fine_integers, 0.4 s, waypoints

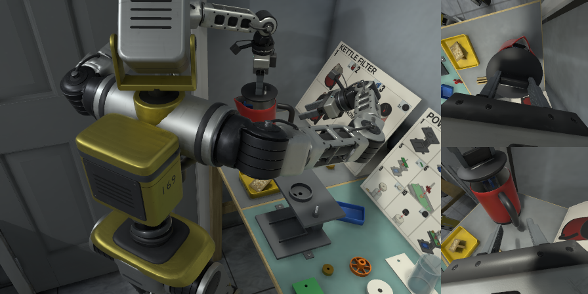R 581 -164 141, 2 81 -58, 100 -2 1, 51. L 536 -10 216, 0 0 -100, 93 38 0, 55. Base. Camera -470 -418 841, 68 37 -63, 48 -88 0
58096,-16425,14078,-16661,-16430,-8603,5054,53559,-1046,21587,17550,26052,12,5470,0,0,0

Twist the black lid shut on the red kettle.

58095,-12236,11103,-16694,-16316,-8596,5054,53713,-1031,18813,17558,26059,-101,4482,4,-4,-1
